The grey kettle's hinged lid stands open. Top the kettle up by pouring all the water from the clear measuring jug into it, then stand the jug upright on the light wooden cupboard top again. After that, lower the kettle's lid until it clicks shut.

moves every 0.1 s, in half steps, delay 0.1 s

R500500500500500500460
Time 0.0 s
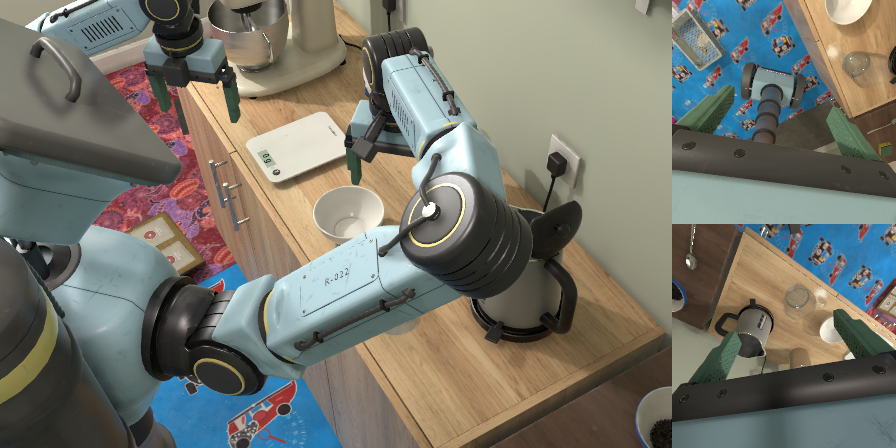C548 R506697442500600500405500531110e517639368 L430696489500600501595500469110e361672488

R499504502502496501460
R498508503505488503460
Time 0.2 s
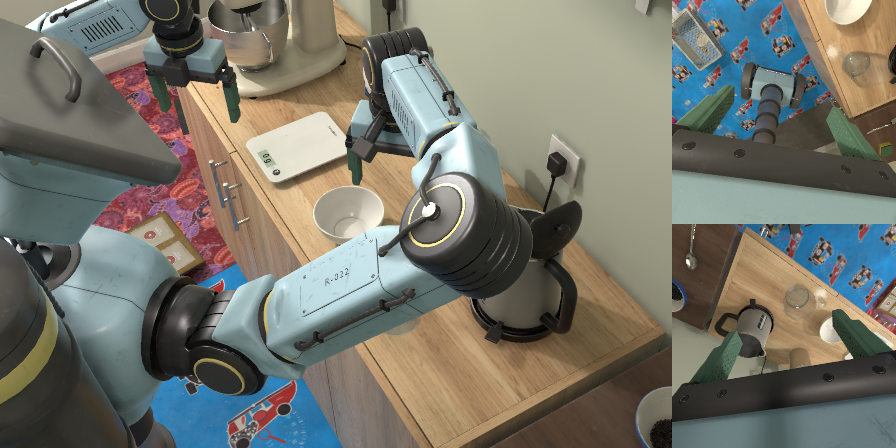C548 R506698442500600500405499530093e517639368 L430696489500600501595500469110e361672488

R497518505510476507460
R494528508516464512460
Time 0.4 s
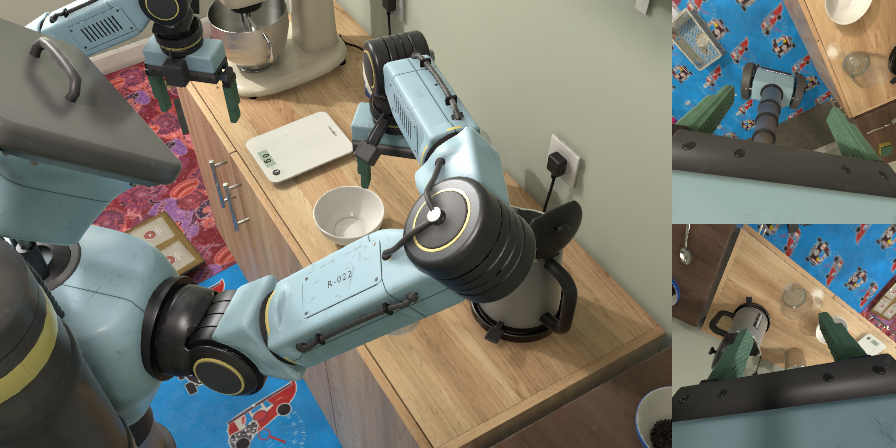C548 R506699443497600504402496522064e519642367 L430696489500600501595500469110e361672488

R494536508521456512468
R493542507523452512500
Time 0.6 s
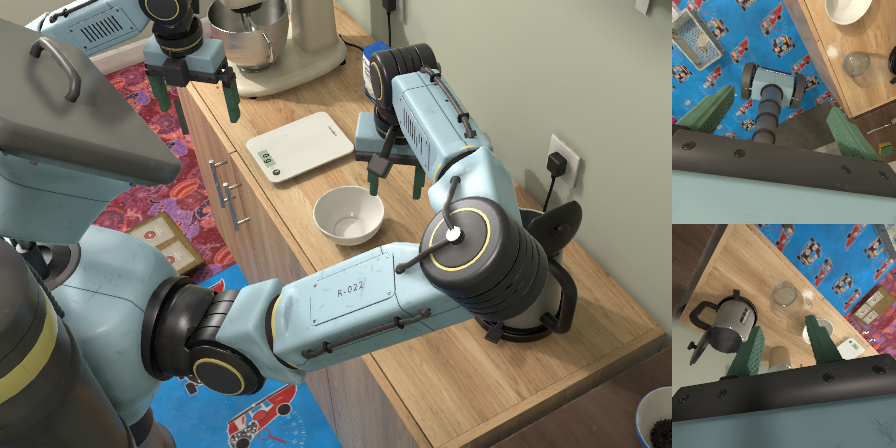C548 R505703444491599510401490505035e523649364 L430696489500600501595500469110e361672488

R490546507527452510500
R488548506529452508500
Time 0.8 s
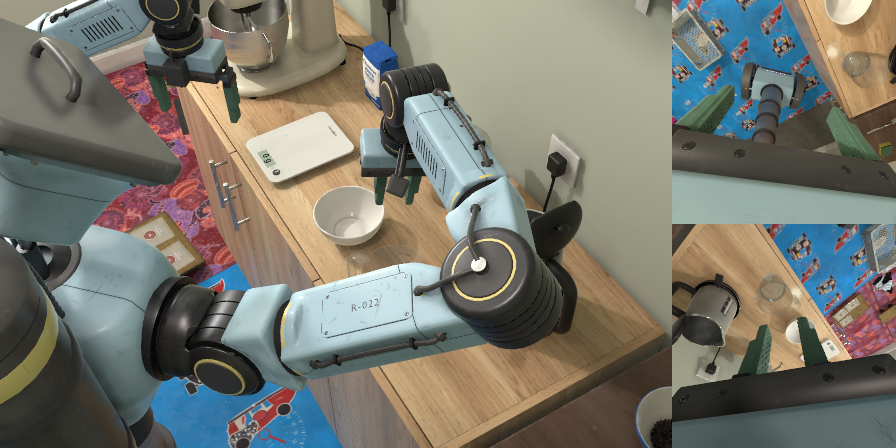C548 R504708445485597518402487486032e527658361 L430696489500600501595500469110e361672488

R490546503528458505500
R496542499525466503500
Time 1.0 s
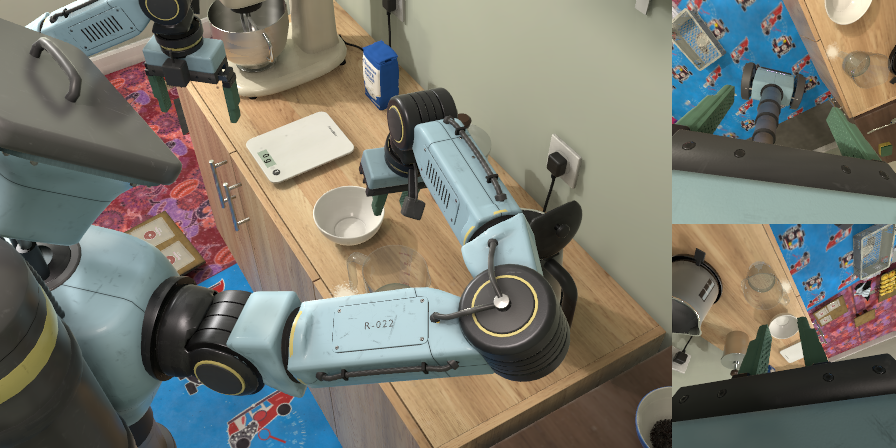C548 R503713445479594525406487468032e531670358 L430696489500600501595500469110e361672488

R494540498523470502500
R488552503524466500500
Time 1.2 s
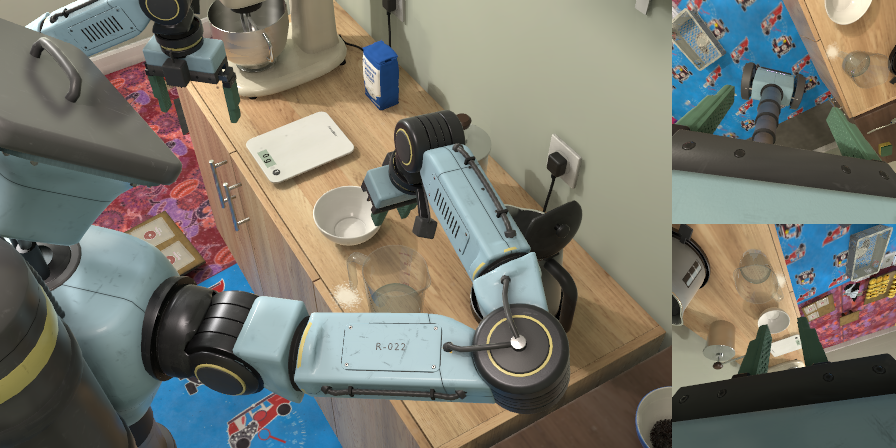C548 R502718445475592531411490456032e533686357 L430696489500600501595500469110e361672488

R482570512527458497500
R476586520523454489500
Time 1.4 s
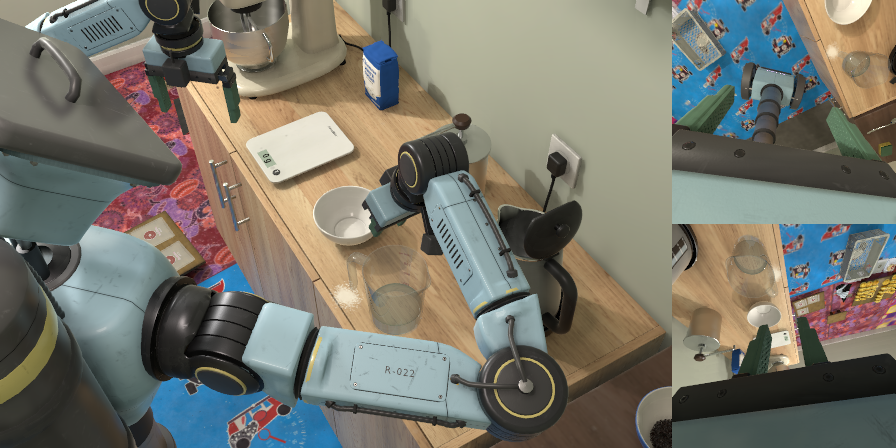C548 R500725446470588536418496442032e532704358 L430696489500600501595500469110e361672488

R471594523517452483500
R469596527512452477500e496534527
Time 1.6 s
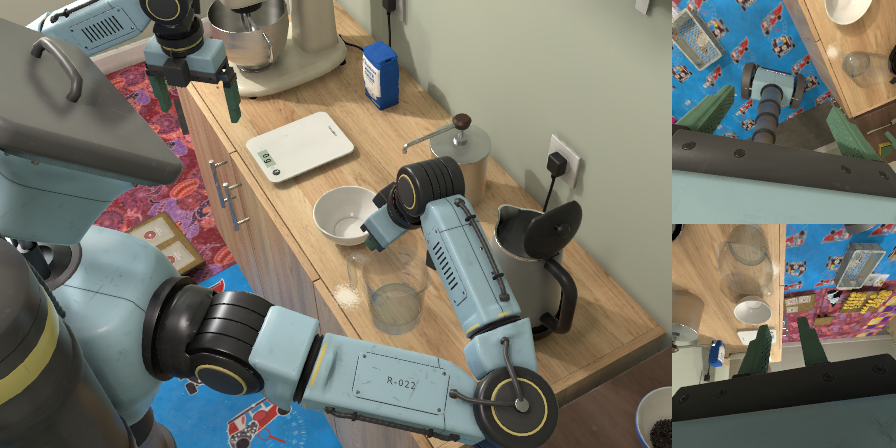C548 R497735449469588536430505429032e531709359 L430696489500600501595500469110e361672488

R469598530507454470500e491558547
R468594531503456465500e485570563
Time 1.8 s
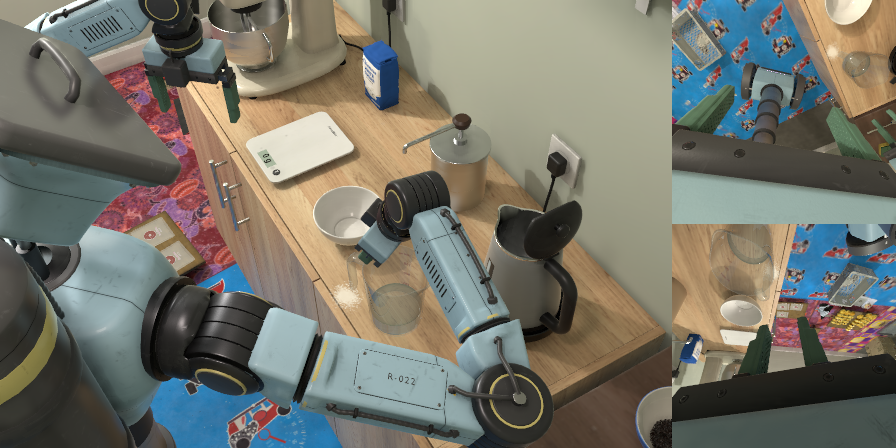C548 R494746452473590534445514418032e530715364 L430696489500600501595500469110e361672488

R463588530501460461500e477572570
R462580529501462457500
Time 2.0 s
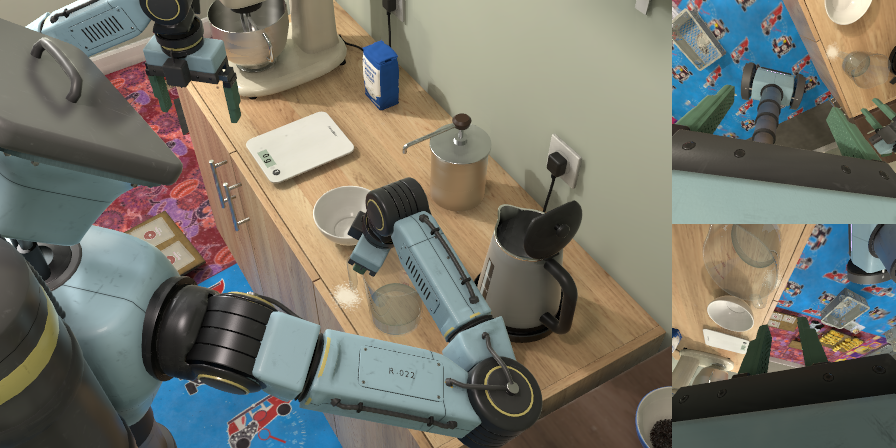C548 R489756456481593530461521410032e528723371 L430696489500600501595500469110e362672488

R463572528503466455500
R467566526504468454500
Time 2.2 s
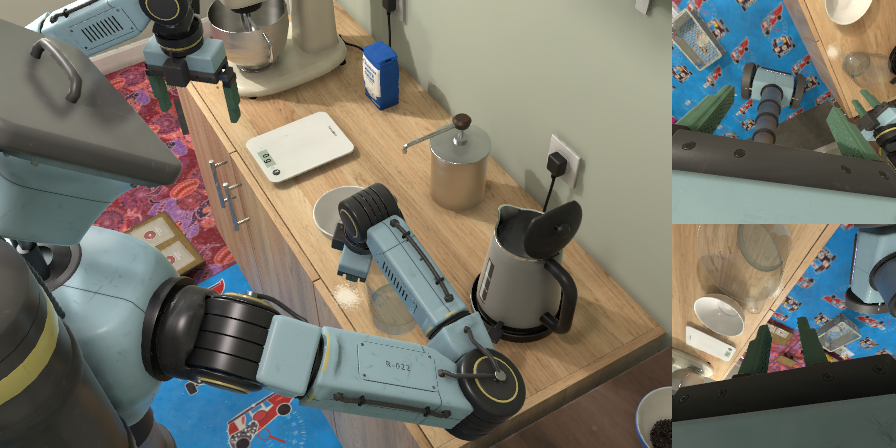C548 R485764459493595529478527406032e524730378 L430696489500600501595500469110e362672488

R471560523505470452500
R474556519508472451500
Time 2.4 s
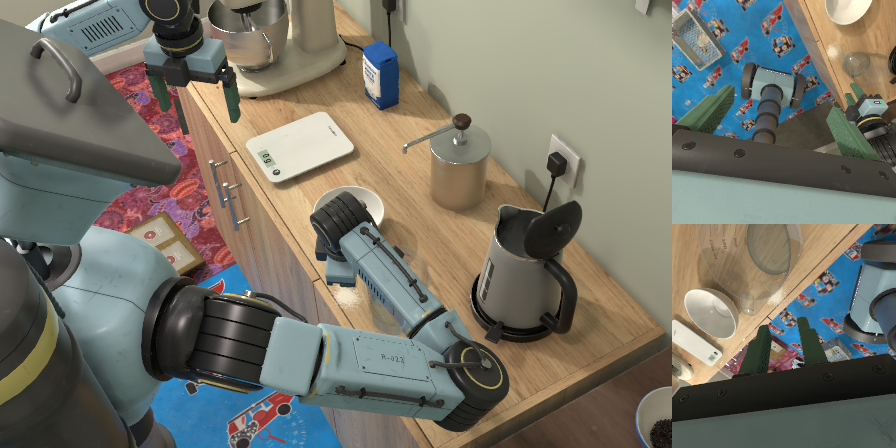C548 R481771461506595530495531405032e521735384 L430696489500600501595500469110e362672488

R480550515511474454500
R481544513512474452500
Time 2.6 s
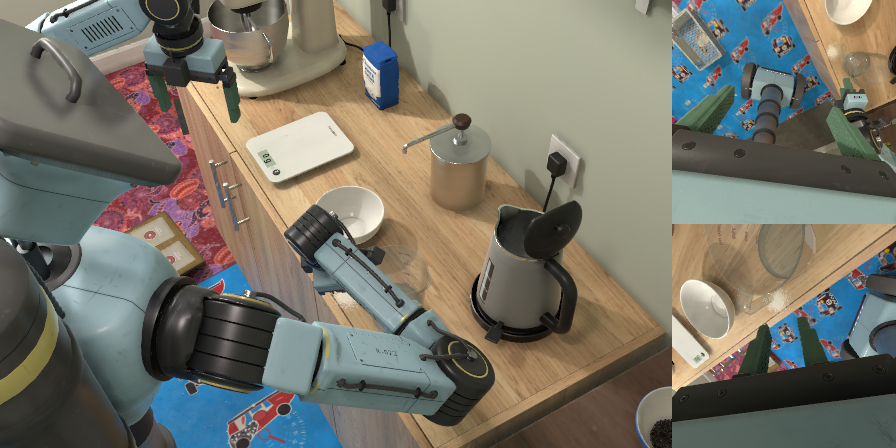C548 R479776463520592535510534406032e517739387 L430696489500600501595500469110e362672488

R483538513515474452500
R488534513515476452500e468532507
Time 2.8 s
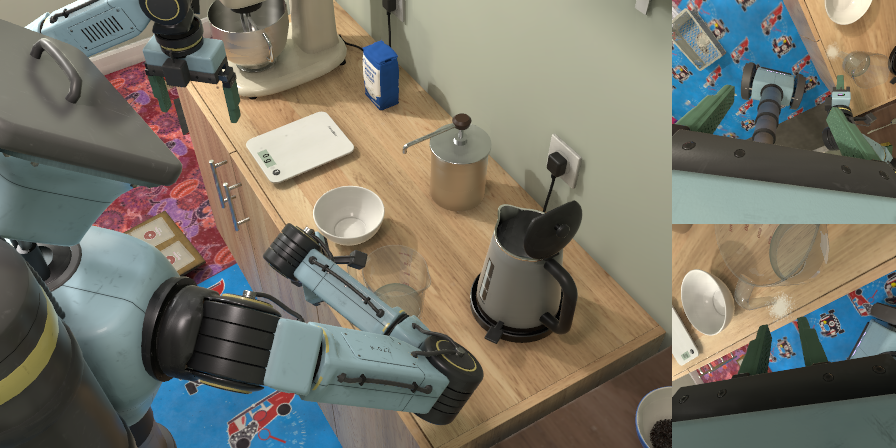C548 R477781464532585542525535410032e514742390 L430696489500600501595500469110e362672488

R489530512515476452500e467532501
R493528510518476451500
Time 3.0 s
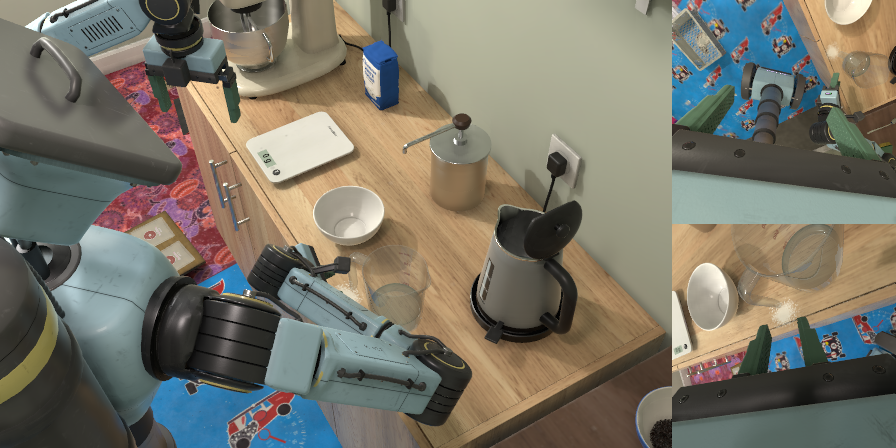C548 R475784466543576550540534415032e510745390 L430696489500600501595500468110e361672488

R496526509518476451500
R500524510518476451500
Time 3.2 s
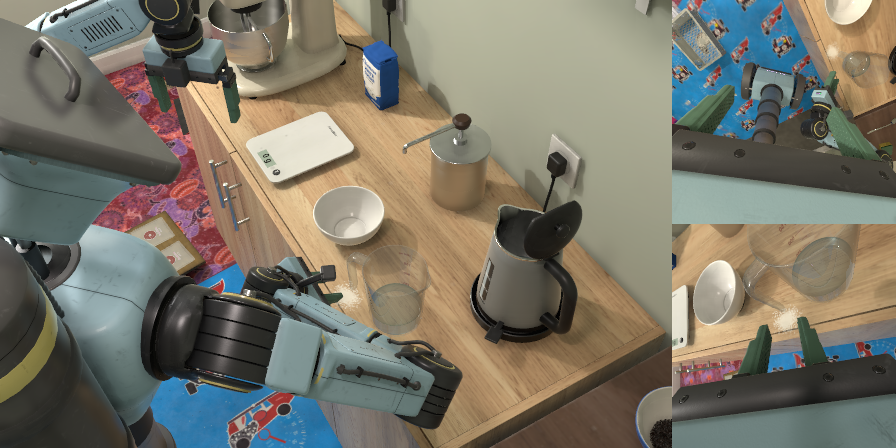C548 R475787466550564558553530421032e508747390 L430696489500600501595500469110e361672488

R502522511518476451500
R503522510518476451500
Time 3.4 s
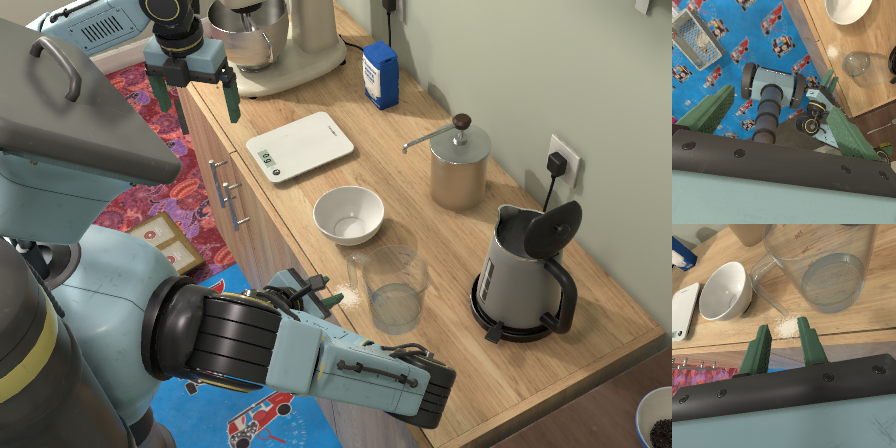C548 R475790467555550567565524428032e507749390 L430696489500600501595500469110e361672488

R506520509517478453500
R510518510515480454500
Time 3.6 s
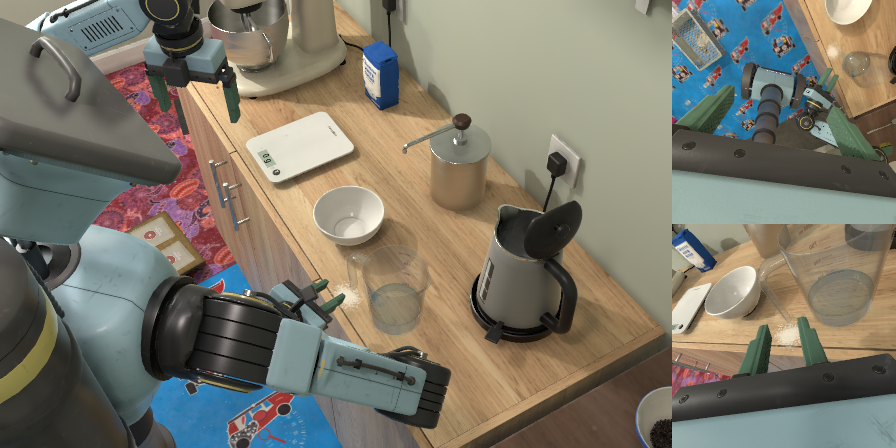C548 R475793468557535574575515435032e506750390 L430696489500600501595500469110e361672488

R510516510515480459500
R510512507510484468500
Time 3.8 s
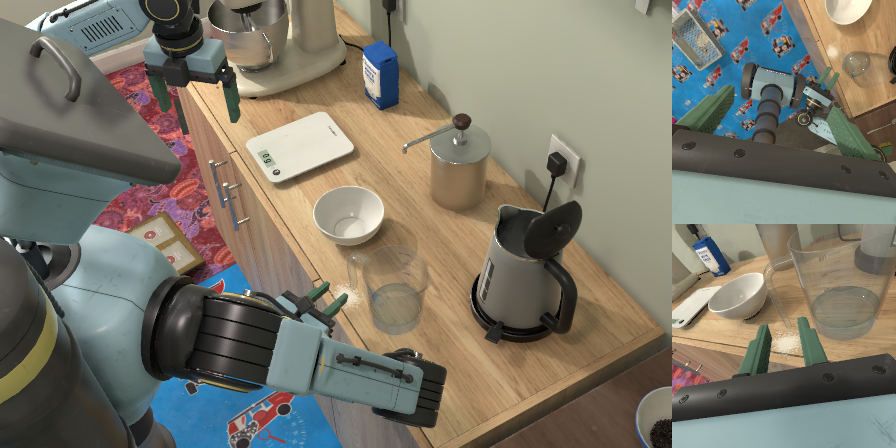C548 R477794469556522580581506442032e505750391 L430696489500600501595500469110e361672488

R507506505507490480500
R503504502504496491500
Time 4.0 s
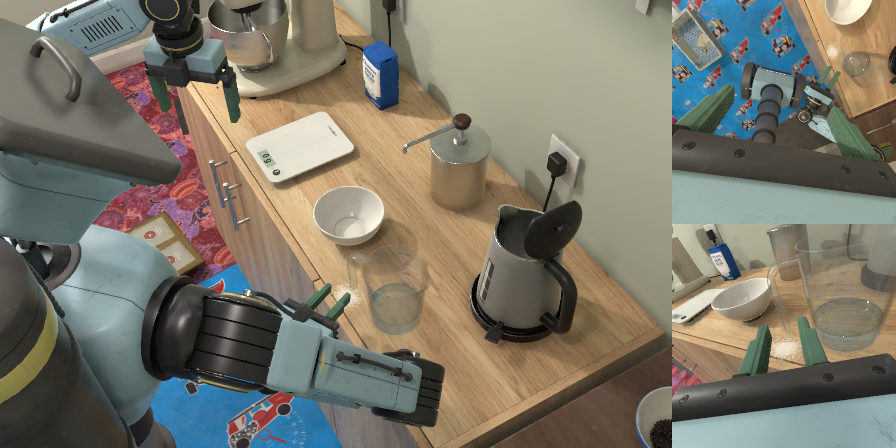C548 R477795470554515583584501445032e505750391 L430696489500600501595500469110e361672488

hold
hold
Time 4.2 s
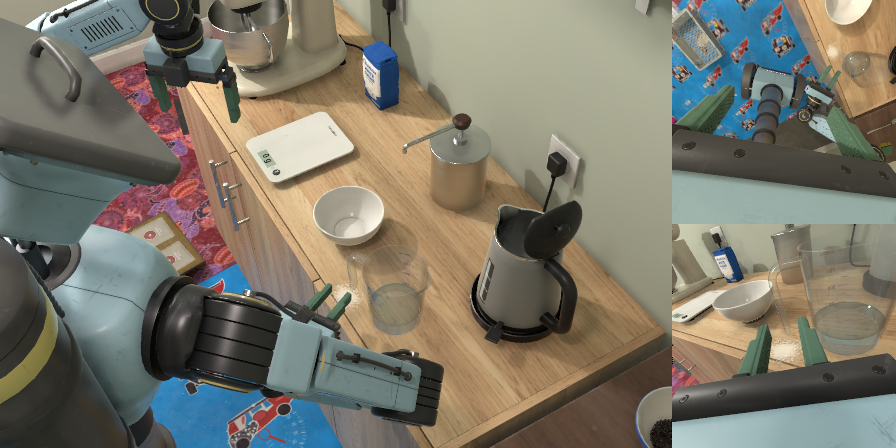C548 R478796470554513583584500445032e505751391 L430696489500600501595500469110e361672488

R502500501
R506502512
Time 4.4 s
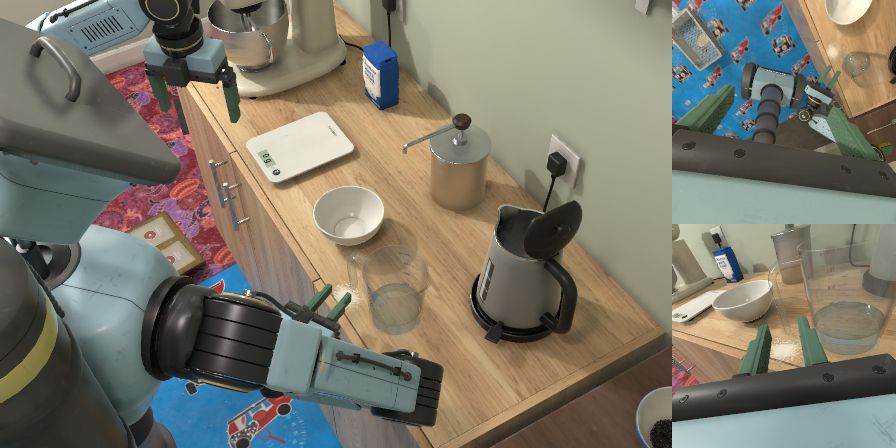C548 R478796470554514583584500445032e505751391 L430696489500600501595500469110e361672488

R513502524
R521504540
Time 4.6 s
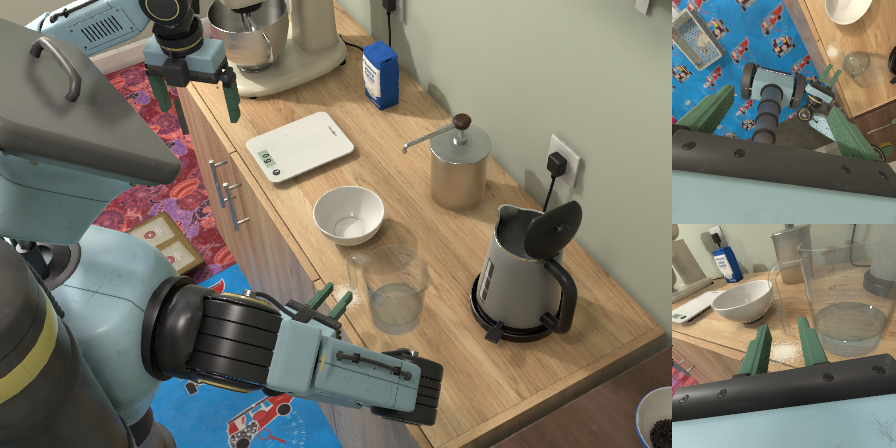C548 R479796472554513583584500445032e505750392 L430696489500600501595500469110e361672488

R527506549e503490527
R527504549
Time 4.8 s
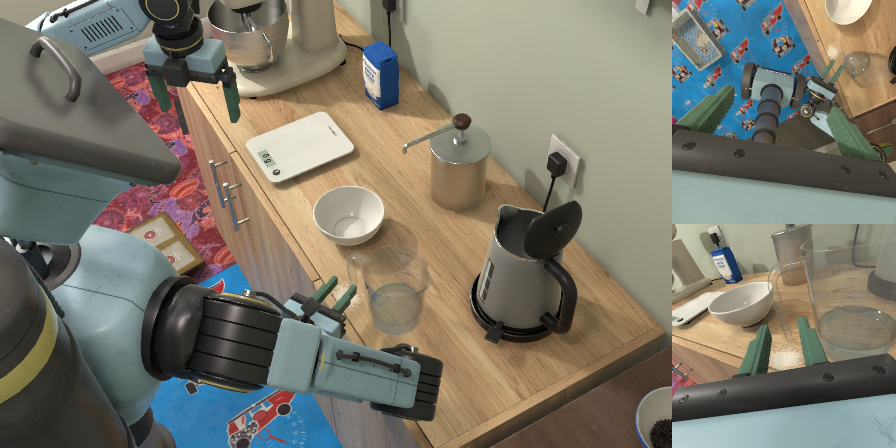C548 R482796478554513583584500445032e505749395 L430696489500600501595500469110e361672488

R524504542
R520504531
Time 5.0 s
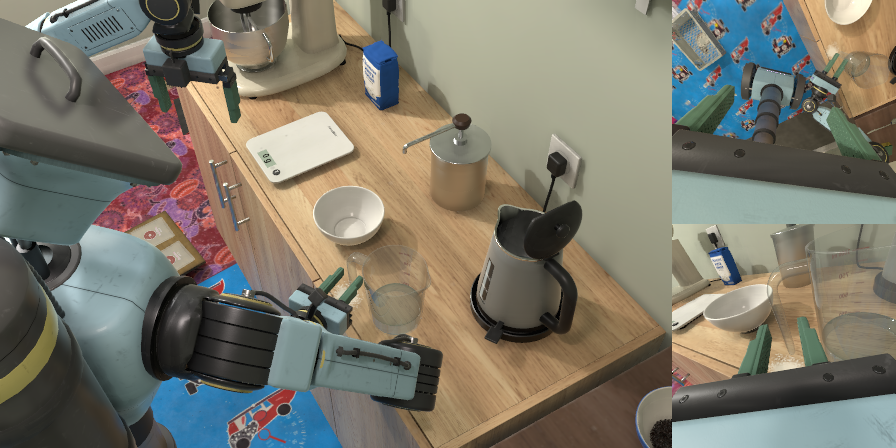C548 R485797482554513583584500445032e505749397 L430696489500600501595500469110e361672488

R510502520
R506502509
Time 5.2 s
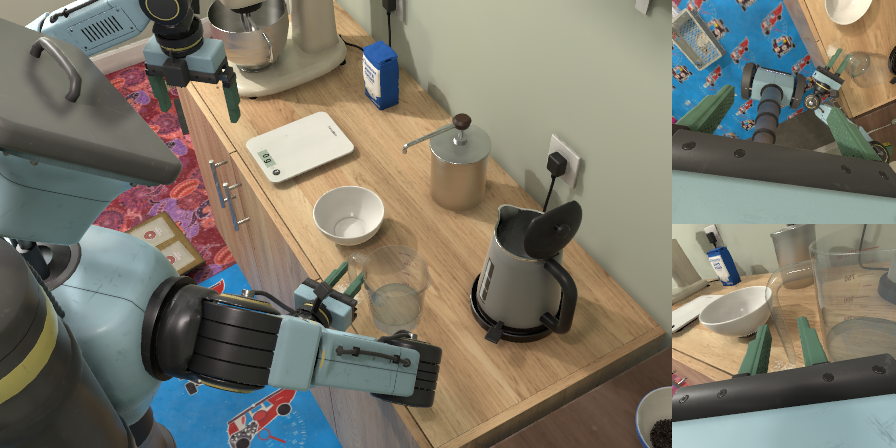C548 R486797485554514583584500445032e505748398 L430696489500600501595500469110e361672488

hold
R500500500
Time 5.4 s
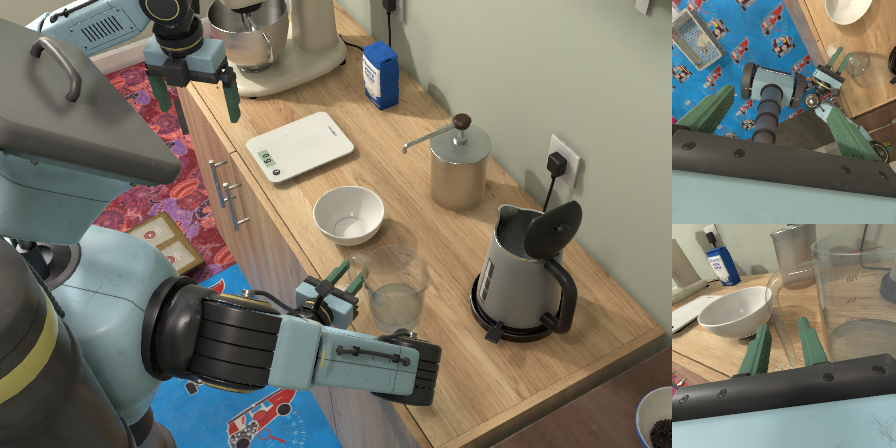C548 R486797485554514583584500445032e504748398 L430696489500600501595500469110e361672488

R500500500498498499468
R500500500
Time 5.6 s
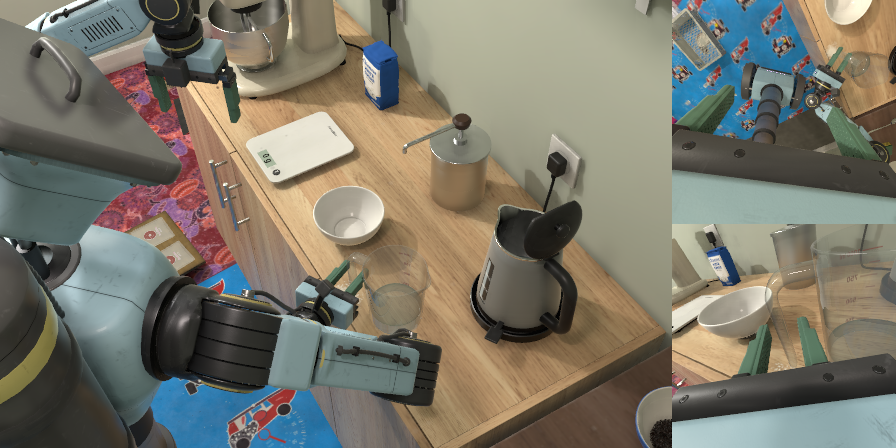C548 R486797485554514583584500446025e505748398 L430696489500600501595500469110e361672488

R500500500500500500500
hold
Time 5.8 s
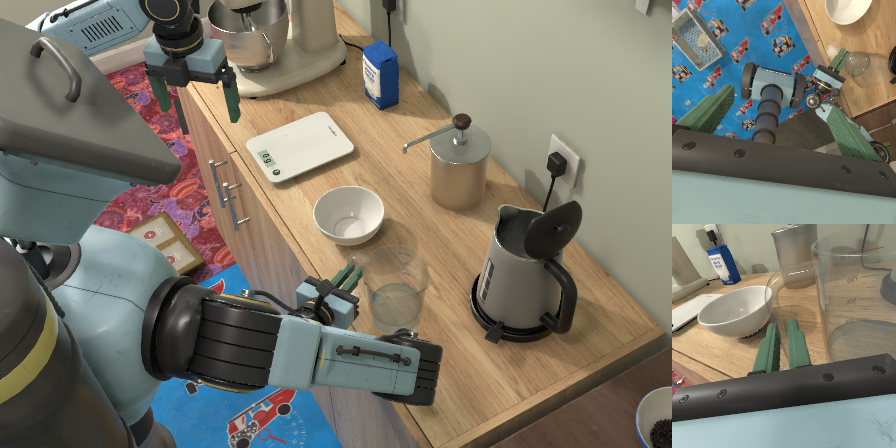C548 R486797485554514583584499446010e505748398 L430696489500600501595500469110e361672488

R498498499
R500494500
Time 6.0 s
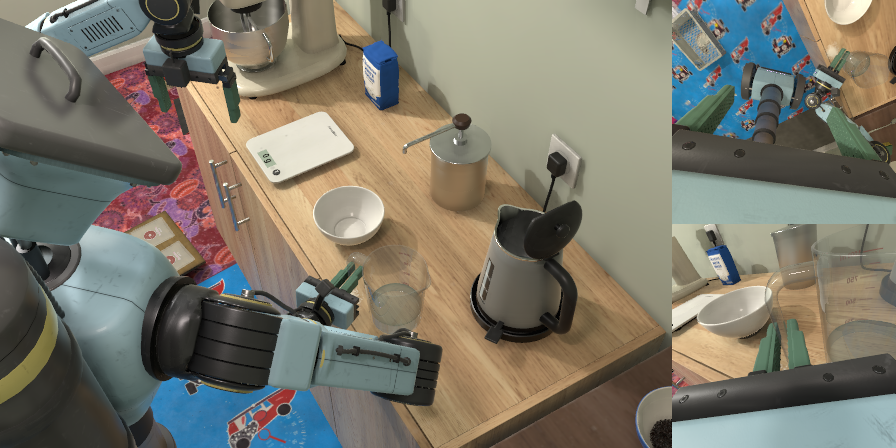C548 R486797485554514583584499446010e505748398 L430696489500600501595500469110e361672488

R499484502
R502468504500500500500
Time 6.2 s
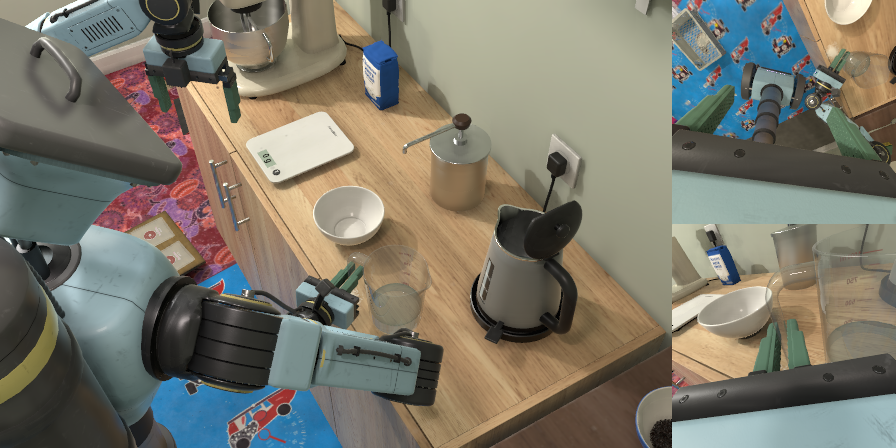C548 R486796485554514583584500446009e505748398 L430696489500600501595500469110e361672488

R507452505498500496500
R514440508496500492500
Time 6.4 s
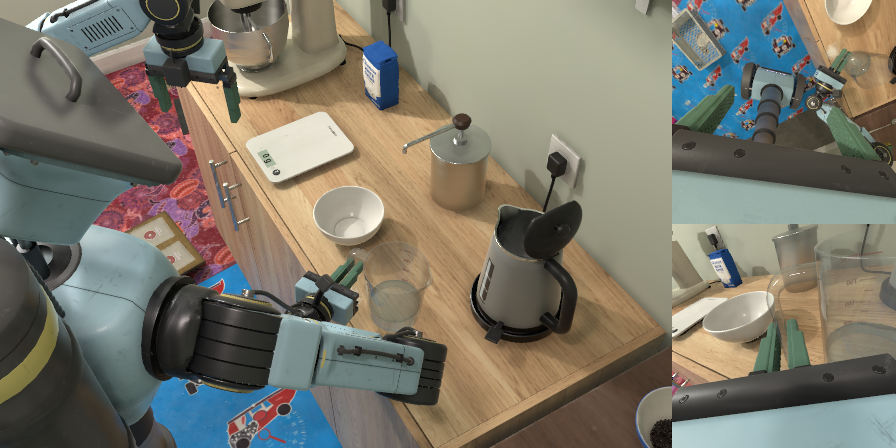C548 R487791485554515583584500446009e508746397 L430696489500600500595500469110e361672488

R518440513496502492500
R518454513
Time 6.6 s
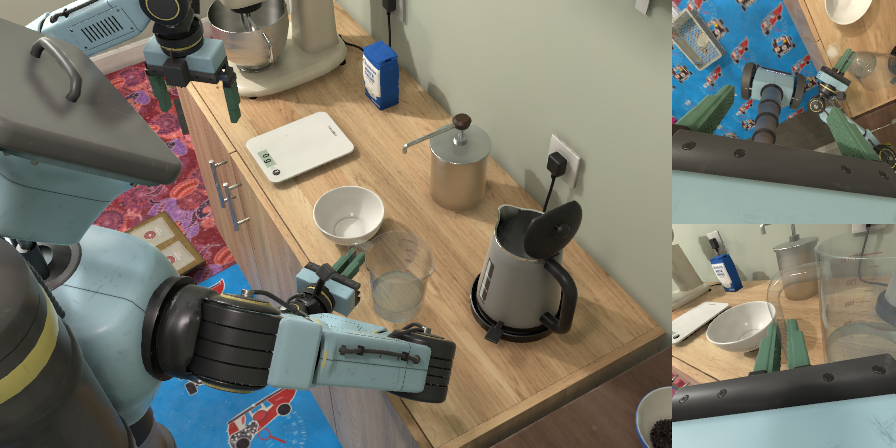C548 R489785487555515582584497445009e510743397 L430696489500600501595500469110e361672488

R513470509
R507486505
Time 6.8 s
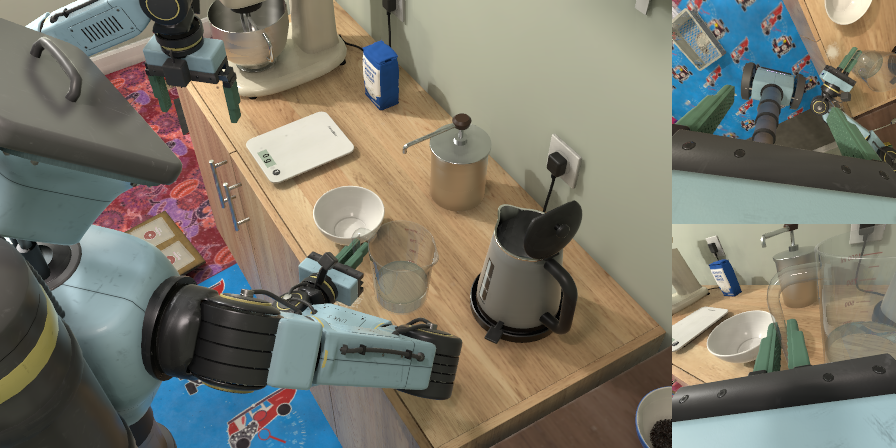C548 R490782488555515582583497445009e512742397 L430696489500600501595500469110e361672488

R502494501501500496500
hold
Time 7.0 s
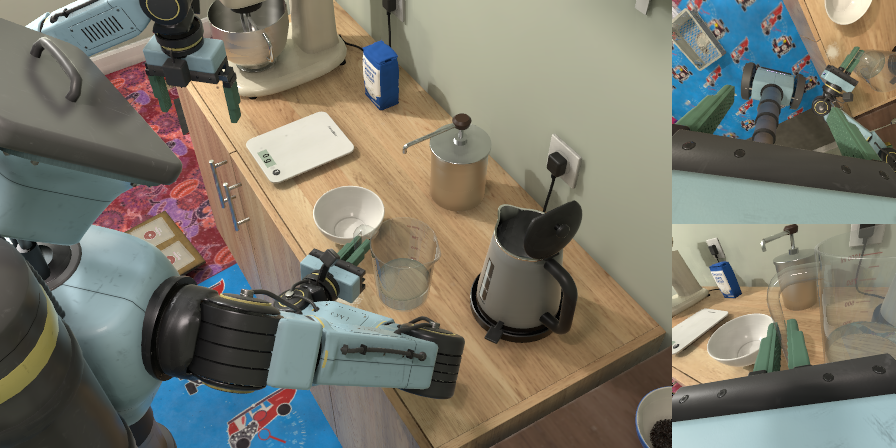C548 R490781488555514582583497445009e512741397 L430696489500600501595500469110e361672488

R500500500498500496500
hold
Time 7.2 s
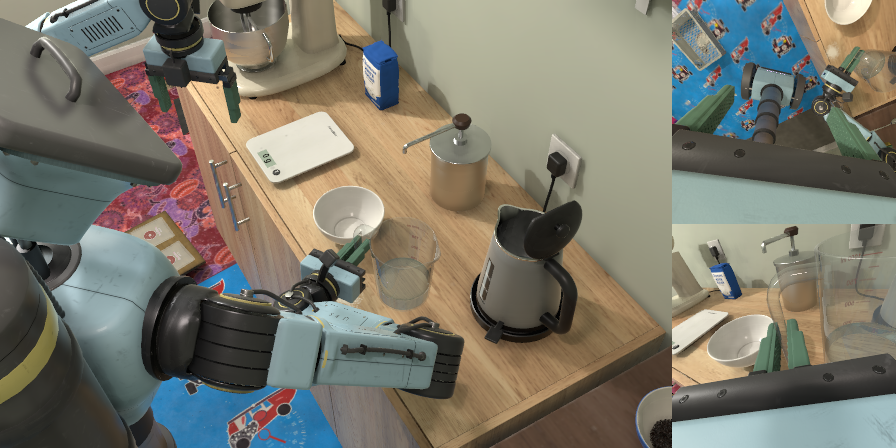C548 R490781488555514582583496445009e512742398 L430696489500600501595500469110e361672488

R500498500
R500496500
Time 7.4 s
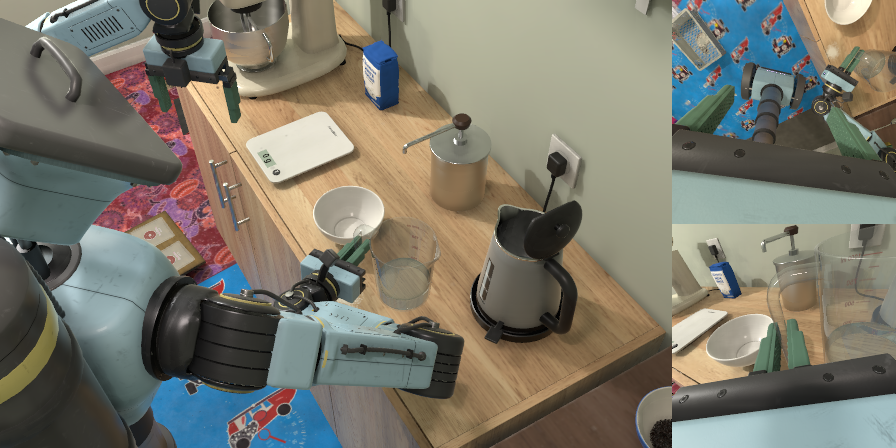C548 R491781488555514582583496445009e512741398 L430696489500600501595500469110e361672488

R505486506500502497500
R512474514e510484510
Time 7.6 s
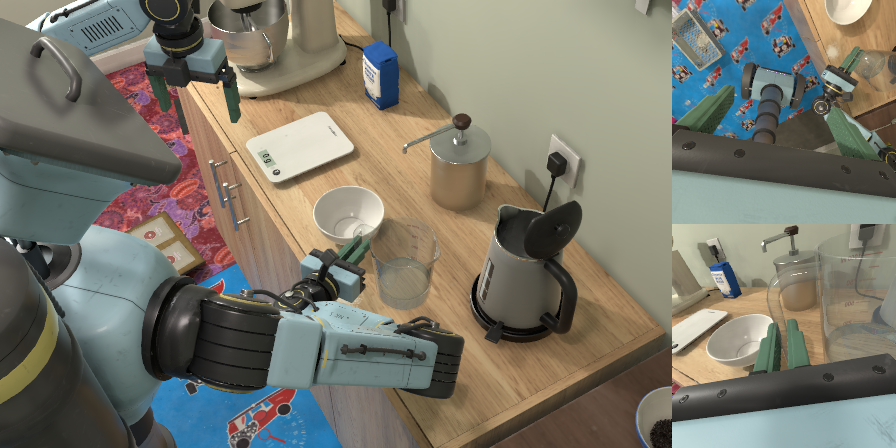C548 R491780489555514582583496445009e512741398 L430696489500600501595500469110e361672488

R527454524502504501500e519474511
R540436533504506505500e523468509
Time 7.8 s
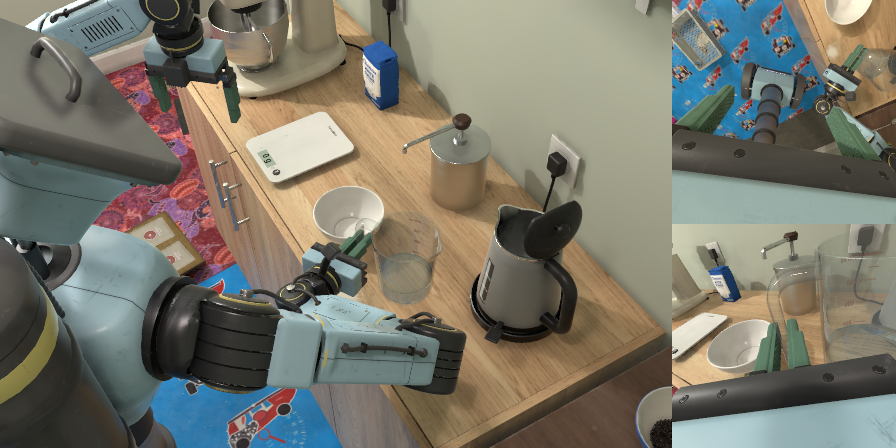C548 R494776491556514581582497443009e514739399 L430696489500600501595500469110e361672488

R550426543507506510500e523464509
R554424548511506513500e522464511
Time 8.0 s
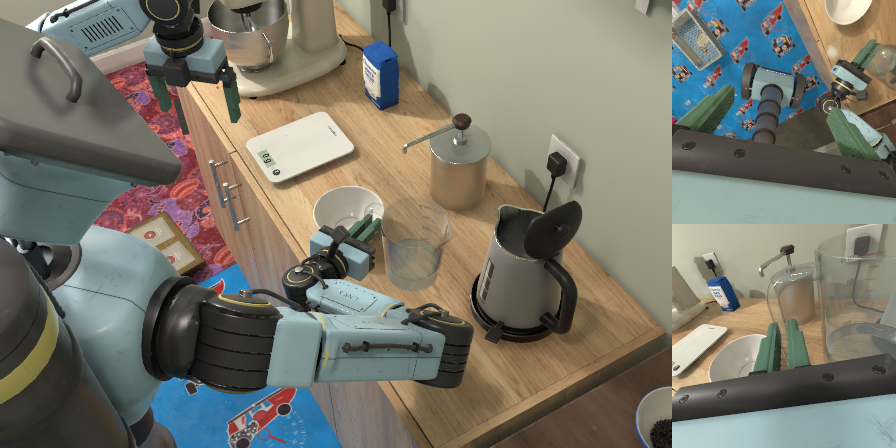C548 R499768496558514580581503441009e516735400 L430696489500600501595500469110e361672488

R556422550513508517500e519466511
R557422548515508520500e517468510
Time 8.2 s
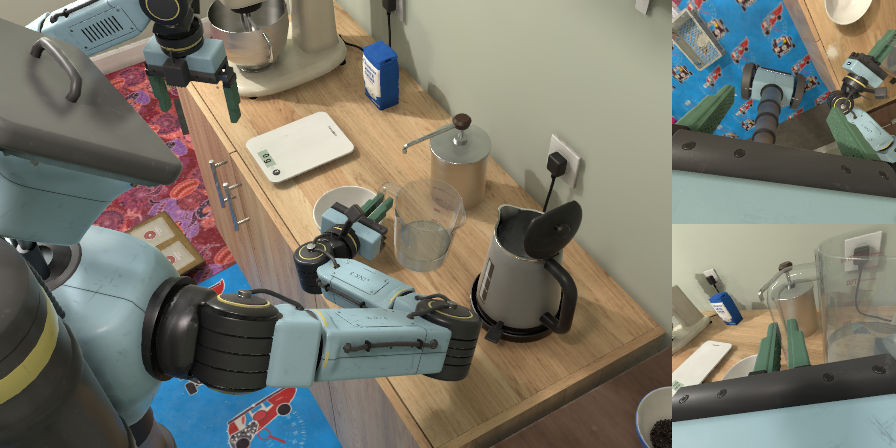C548 R505760501559514580579511440009e519731401 L430696489500600501595500469110e361672488

R559426542520508524500e515470506
R558430536523508523500e513472502
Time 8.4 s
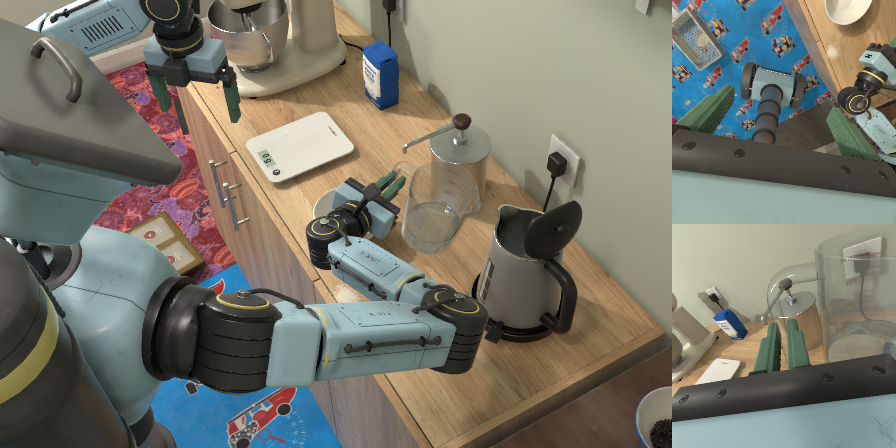C548 R511752506560514579575524439009e520728402 L430696489500600501595500469110e361672488

R559434525524508525500
R556442515521506525500
